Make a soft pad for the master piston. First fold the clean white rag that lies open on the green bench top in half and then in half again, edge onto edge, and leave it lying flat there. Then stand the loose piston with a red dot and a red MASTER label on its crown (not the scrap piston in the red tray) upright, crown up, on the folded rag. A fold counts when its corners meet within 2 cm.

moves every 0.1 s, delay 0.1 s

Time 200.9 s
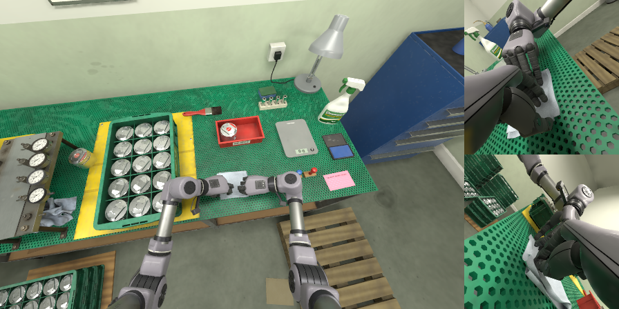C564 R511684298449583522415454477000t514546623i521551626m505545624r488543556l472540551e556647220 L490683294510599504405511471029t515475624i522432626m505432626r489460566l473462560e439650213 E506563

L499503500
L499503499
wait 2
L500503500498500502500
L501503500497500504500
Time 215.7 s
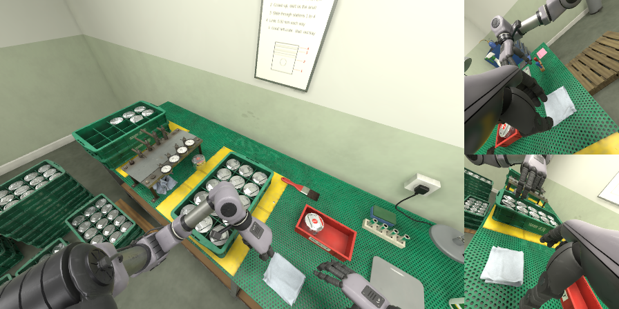C546 R578663263474595518454472584096t515488623i526604625m505606625r484606622l460602603e551645183 L521653288509600500418507557028t515474625i522431625m505432625r489460566l473462559e435649286 E552546

R516491505494515509500 L494481497498501499500
R515490505494514509500 L494482497498501499500
R516491505494515509500 L493481497498501499500
R516491506494515509500 L493481498498501499500
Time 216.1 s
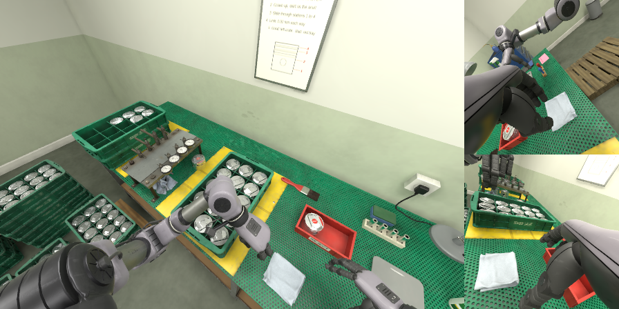C546 R585659265465592516476475594096t515488623i526604625m505606625r484606622l460602603e555642184 L518645287511599497419510558028t515474625i522431625m505432625r489460566l473462559e434647291 E552546

R516491505494515510500 L494481498498501499500
R516490505495514510500 L494482497498500500500
R516491505495514509500 L494482496498500500500
R516492505494515509500 L493482497498501499500
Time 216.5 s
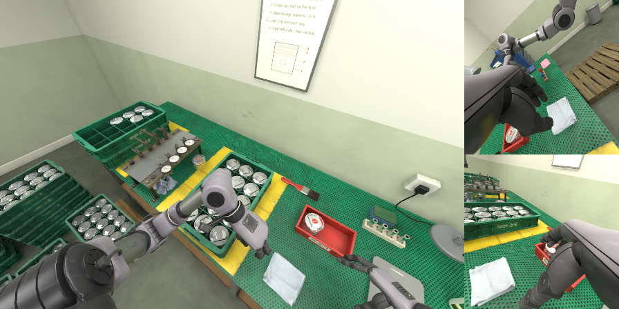C546 R591655267455588517500482598096t515488623i526604625m505606625r484606622l460602603e559640184 L515637286512599495420513558028t515474625i522431625m505432625r489460566l473462559e433644297 E552546

R515492505494515509500 L493482498498501499500
R515491505494515509500 L494481497498501499500
R515491505494514509500 L495482497498501499500
R513493504495511508500 L495486498
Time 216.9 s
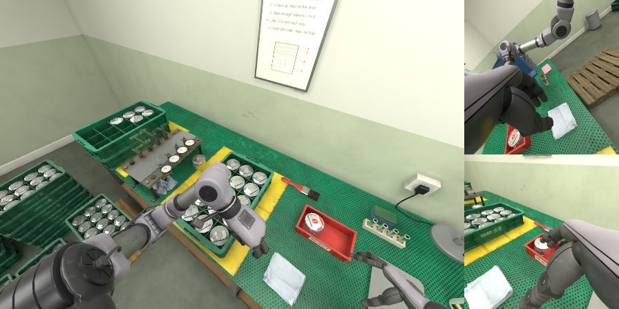C546 R597652270447583519523492597096t515488623i526604625m505606625r484606622l460602603e563637185 L513629284513599492421516559028t515474625i522431625m505432625r489460566l473462559e432640302 E552546

R510494503496509506500 L495488498498500500500
R507497502497507504500 L497492498
R504498501 L498495499
hold
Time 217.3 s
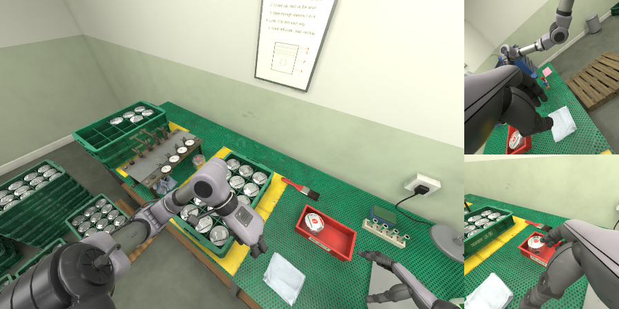C546 R601649271443579521535500594096t515488623i526604625m505606625r484606622l460602603e566634186 L511625283513599490421517559028t515474625i522431625m505432625r489460566l473462559e432637306 E552546

R500499500500501500500 L500499500500500499500
hold
R500500500500500500500
hold
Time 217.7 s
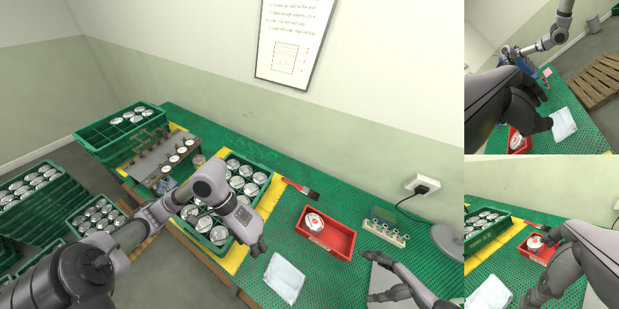C546 R601649271443579522536500593096t515488623i526604625m505606625r484606622l460602603e566634186 L511624283514598490421518559028t515474625i522431625m505432625r489460566l473462559e431637306 E552546

R500500500
hold
B500504501
B500511502
B499519503
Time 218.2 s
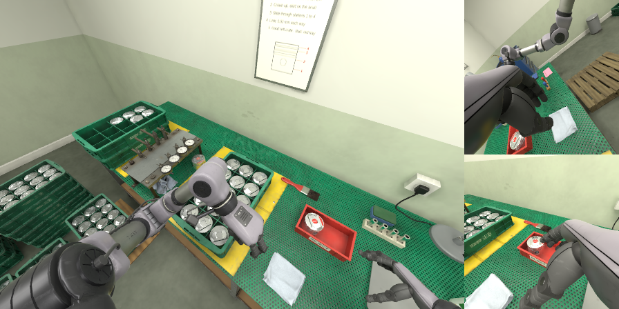C546 R601649271443579522536500593096t515488623i526604625m505606625r484606622l460602603e566634186 L511625283514598490421518559028t515474625i522431625m505432625r489460566l473462559e431637306 E552546

B499526504
B499533504
B500540505
B500546507
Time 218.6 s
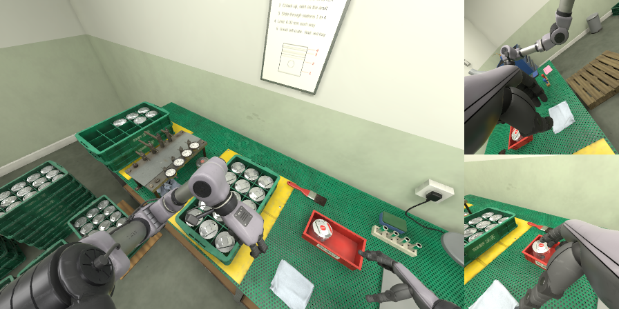C546 R601649271443579522536500593096t515488623i526604625m505606625r484606622l460602603e566634186 L511625283514598490421518559028t515474625i522431625m505432625r489460566l473462559e431637306 E552546

L499500502 B499551508
B498557508
B498561509
B499565510
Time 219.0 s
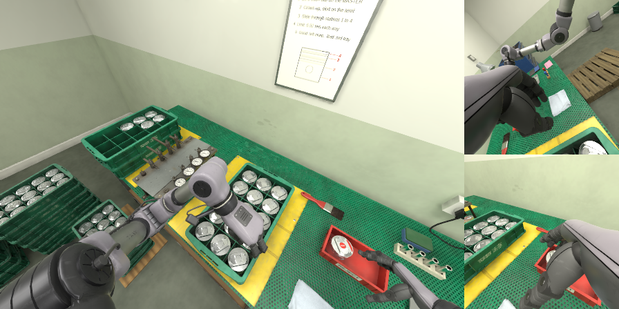C546 R601649271443579522536500593096t515488623i526604625m505606625r484606622l460602603e566634186 L511625283514598490421518559028t515474625i522431625m505432625r489460566l473462559e431637306 E552546

B499568510
B499571510
B498573511
B498574511
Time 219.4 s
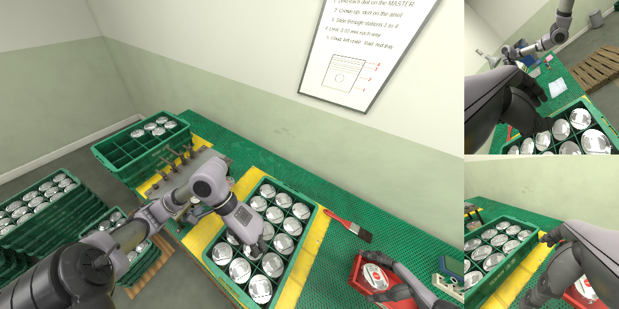C546 R601649271443579522536500593096t515488623i526604625m505606625r484606622l460602603e566634186 L511625283514598490421518559028t515474625i522431625m505432625r489460566l473462559e431637306 E552546

B498576511
B498576511
B498576512
B498574511
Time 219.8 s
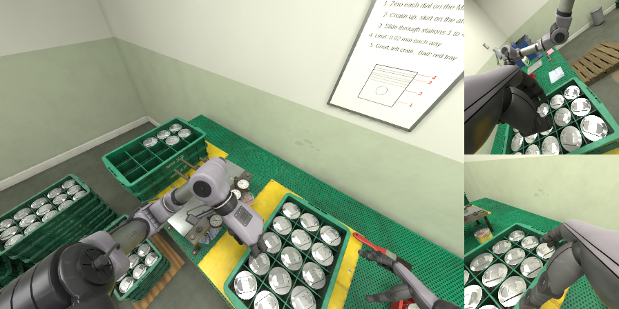C546 R601649271443579522536500593096t515488623i526604625m505606625r484606622l460602603e566634186 L511625283514598490421518559028t515474625i522431625m505432625r489460566l473462559e431637306 E552546

B499571510
B499568510
B499565510
B498561509
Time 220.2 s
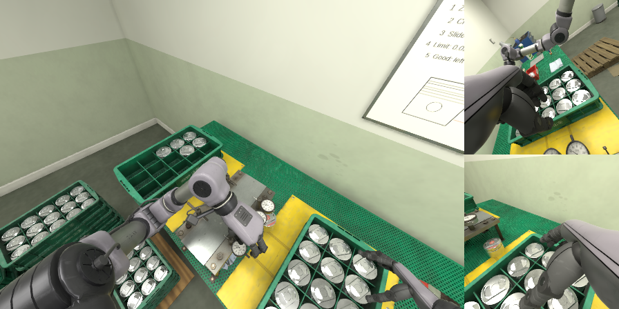C546 R601649271443579522536500593096t515488623i526604625m505606625r484606622l460602603e566634186 L511625283514598490421518559028t515474625i522431625m505432625r489460566l473462559e431637306 E552546

B498556508
B499552508
B500545507
B500539506
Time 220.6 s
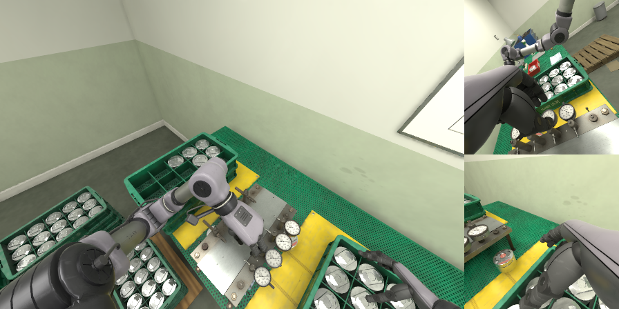C546 R601649271443579522536500593096t515488623i526604625m505606625r484606622l460602603e566634186 L511625284514598490421517559028t515474625i522431625m505432625r489460566l473462559e431637306 E552546

B499533505
B499526504
B499518503
B500511501
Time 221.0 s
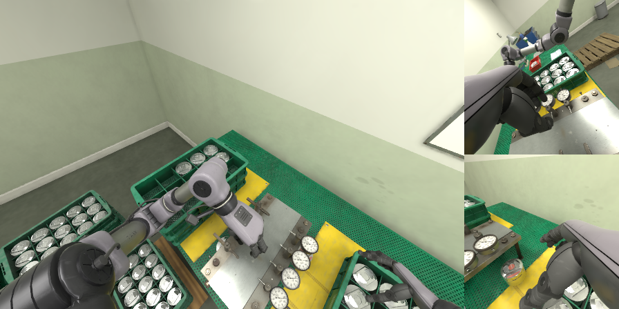C546 R601649271443579522536500593096t515488623i526604625m505606625r484606622l460602603e566634186 L511625284514598490421517559028t515474625i522431625m505432625r489460566l473462559e431637306 E552546

hold
hold
hold
hold
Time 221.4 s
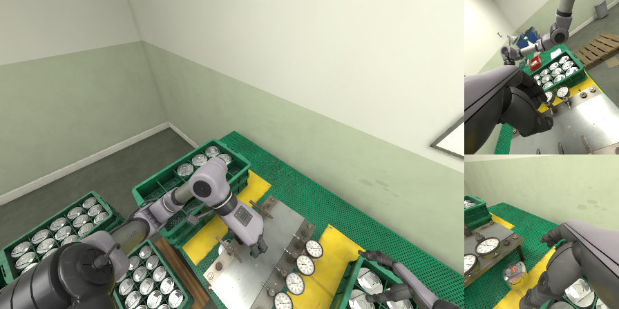C546 R601649271443579522536500593096t515488623i526604625m505606625r484606622l460602603e566634186 L511625283514598490421518559028t515474625i522431625m505432625r489460566l473462559e431637306 E552546

hold
hold
E491502
E468508
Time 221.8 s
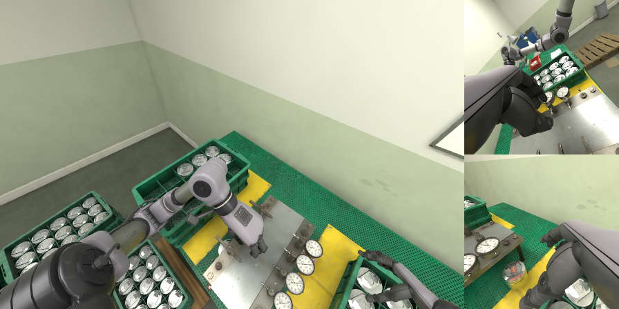C546 R601649271443579522536500593096t515488623i526604625m505606625r484606622l460602603e566634186 L511625283514598490421517559028t515474625i522431625m505432625r489460566l473462559e431637306 E552546

E434515
E400523
E375529
E364532
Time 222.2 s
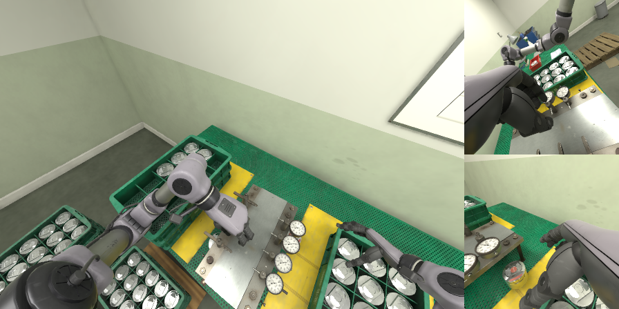C549 R590648292440579509516500599096t515488623i526604625m505606625r484606622l460602603e573633201 L499624285516598493410518541028t515474625i522431625m505432625r489460566l473462559e416636291 E540549

E369530
E388526
E422518
hold
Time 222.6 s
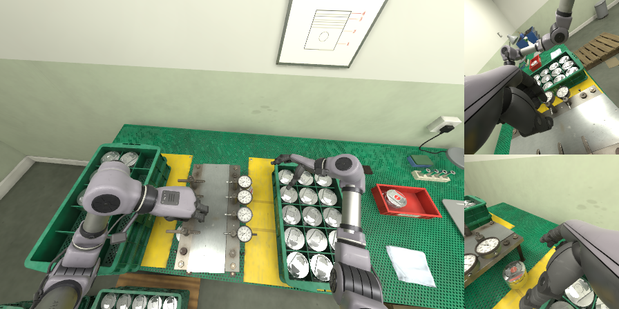C556 R544645331444579477462500593096t515488623i526604625m505606625r484606622l460602603e577631245 L470621278517598502402518488028t515474625i522431625m505432625r489460566l473462559e396633240 E509556

hold
hold
hold
hold
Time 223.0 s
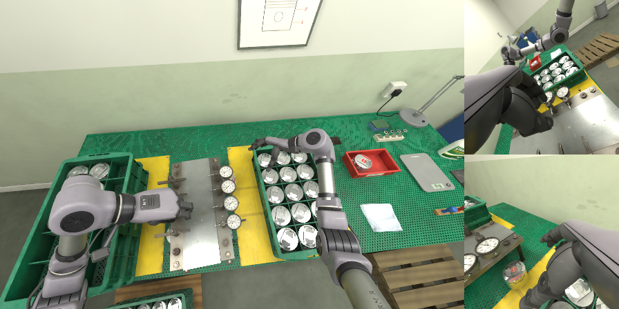C558 R529645337448579469449500586096t515488623i526604625m505606625r484606622l460602603e574630257 L463620274517598505405517474028t515474625i522431625m505432625r489460566l473462559e396632225 E500558

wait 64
R493509499
R485520497
R475533495
R470540494
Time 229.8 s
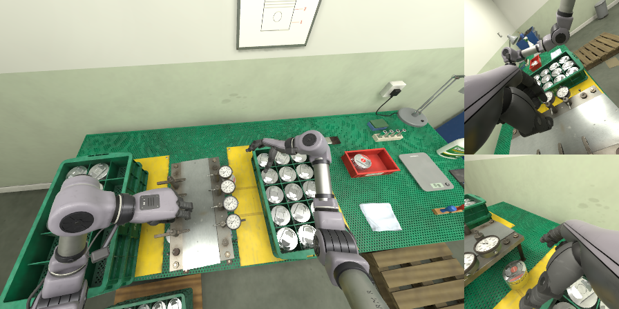C558 R526649336448579469448500586096t515488623i526604625m505606625r484606622l460602603e571631255 L463620274517598505405518474028t515474625i522431625m505432625r489460566l473462559e396632225 E500558

R469541494
R473536495
R480529496
R486520497
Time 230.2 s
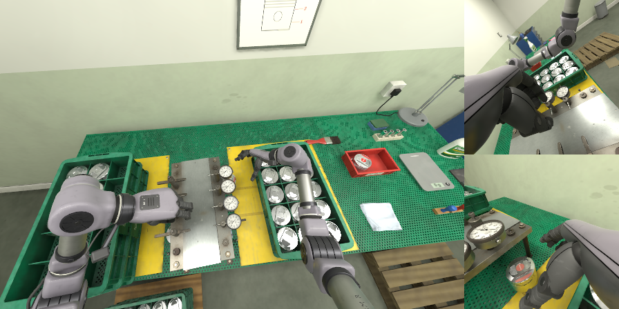C558 R514665334448579468448500586096t515488623i526604625m505606625r484606622l460602603e563636252 L463620274517598505405517474028t515474625i522431625m505432625r489460566l473462559e396632225 E500558

R493509499
R498503500
hold
hold
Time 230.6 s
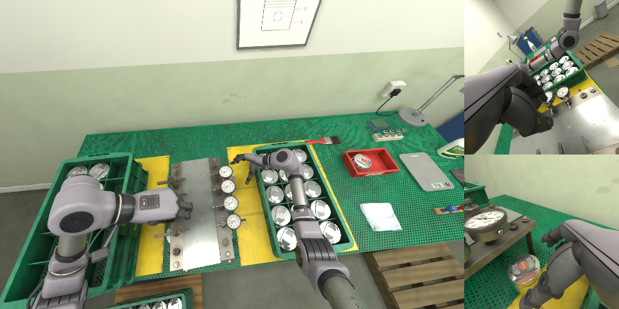C558 R510670333448579469448500586096t515488623i526604625m505606625r484606622l460602603e560637250 L463620274517598505405517474028t515474625i522431625m505432625r489460566l473462559e396632225 E500558

R500500500
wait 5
R496506500
R490513499
R484520497
R480525496
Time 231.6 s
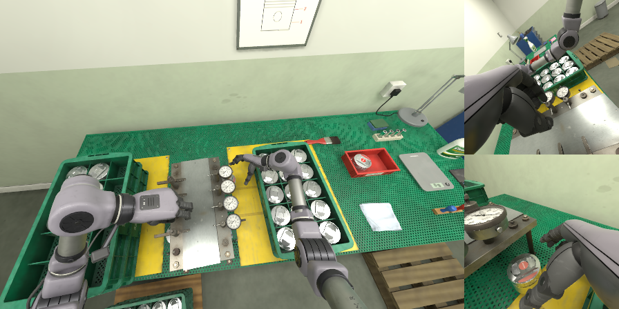C558 R508673333448579469449500586096t515488623i526604625m505606625r484606622l460602603e559637250 L463620274517598505405518474028t515474625i522431625m505432625r489460566l473462559e396632225 E500558

R477530496
R476530496
R482524496
R489515497
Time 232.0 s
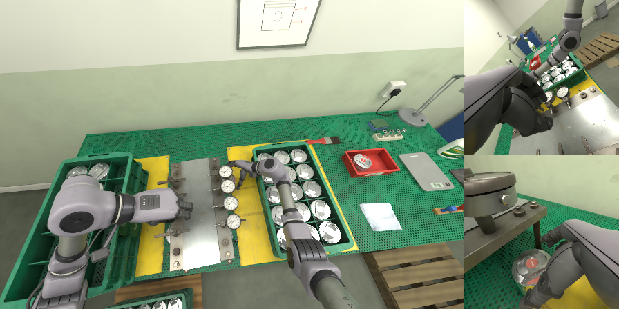C558 R499684332448579468448500586096t515488623i526604625m505606625r484606622l460602603e553637250 L463620274517598505405517474028t515474625i522431625m505432625r489460566l473462559e396632225 E500558

R495508499
R497504500
hold
hold
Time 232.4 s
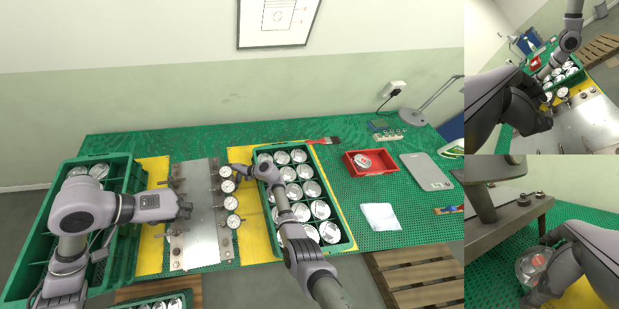C558 R496689331448579469449500586096t515488623i526604625m505606625r484606622l460602603e551637250 L463620274517598505405517474028t515474625i522431625m505432625r489460566l473462559e396632225 E500558

R500500500
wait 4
Rt500507502i500498501m500499500r500498500l500499501
Rt500511502i499495501m500495500r500495500l501497502
Rt500513501i499492500m500492500r501492500l501494503
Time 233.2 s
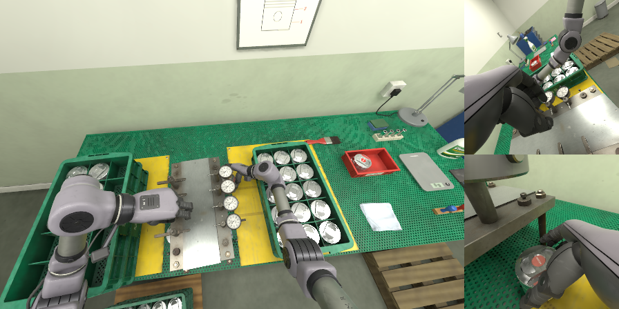C558 R495689331448579469449500586096t515491624i526603625m505606625r484605622l460602603e551637250 L463620274517598505405517474028t515474625i522431625m505432625r489460566l473462559e396632225 E500558

Rt500512500i499490500m500490500r501490500l502492504
Rt499510500i499490500m500489500r501489500l502492504
Rt499498500i500501500m500489500r501489500l502493503
Rt500509501i500496501m500499500r500495500
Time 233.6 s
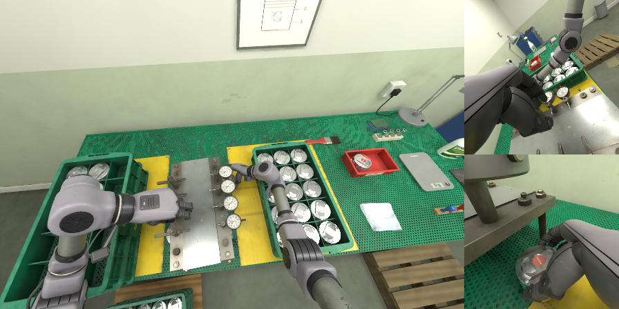C558 R495689331448579469449500586079t515501624i525595625m505595625r485593622l462593608e551637250 L463620274517598505405517474028t515474625i522431625m505432625r489460566l473462559e396632225 E500558

Rt501526499i499489501m500497500r500499500
Rt503543494i499480500m500494499
Rt503546492i498477500m500489500r500495500
Ri498476500r501492500
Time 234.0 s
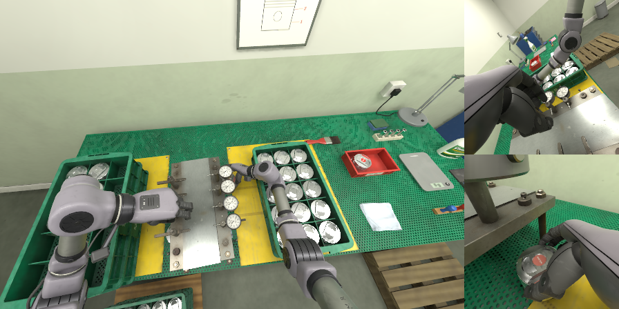C558 R496689331448579469449500586077t515504624i525596625m505597625r485591621l463590609e551637250 L463620274517598505405517474028t515474625i522431625m505432625r489460566l473462559e396632225 E500558

Rt503542493i498474500m500486500
hold
Rt504542492
hold
hold
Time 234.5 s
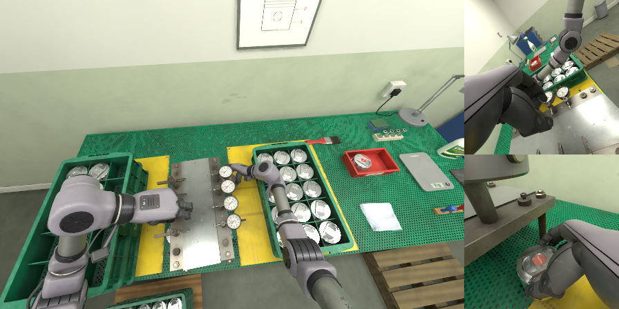C558 R495689331448580469449500586076t515505625i525595625m505597625r485591621l463590609e551637250 L463620274517598505405517474028t515474625i522431625m505432625r489460566l473462559e396632225 E500558

R503494501
R508487501
R515479503
R521473504
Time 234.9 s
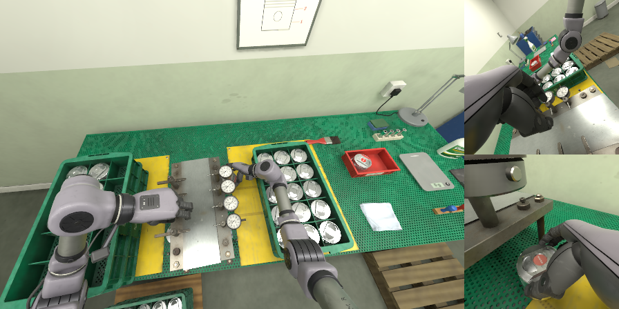C558 R498685331448580469449500586076t515505625i525595625m505597625r485591621l463590609e552637250 L463620274517598505405517474028t515474625i522431625m505432625r489460566l473462559e396632225 E500558

R525469506
R526466506
R527465506
R526465505
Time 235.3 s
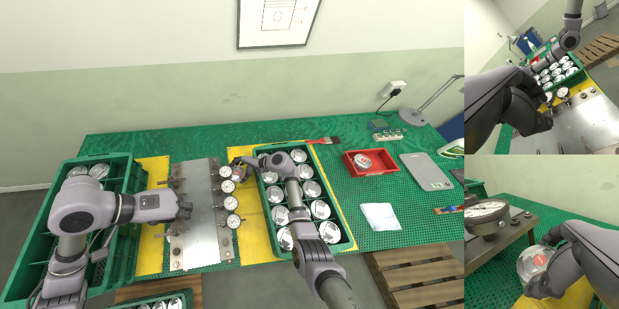C558 R508673333448580469449500586076t515505625i525595625m505597625r485590621l463590609e558637250 L463620274517598505405518474028t515474625i522431625m505432625r489460566l473462559e396632225 E500558

R526466505
R525466505
R523468505
R520474504
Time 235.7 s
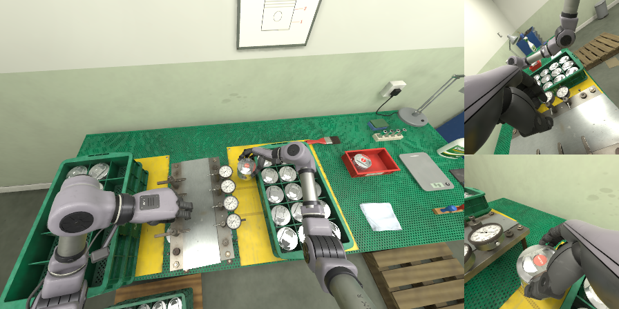C558 R519658335448580469449500586076t515504625i525595625m505596625r485590622l463590609e565635252 L463620274517598505405518474028t515474625i522431625m505432625r489460566l473462559e396632225 E500558

R515481503
R510486502
R504493501
hold
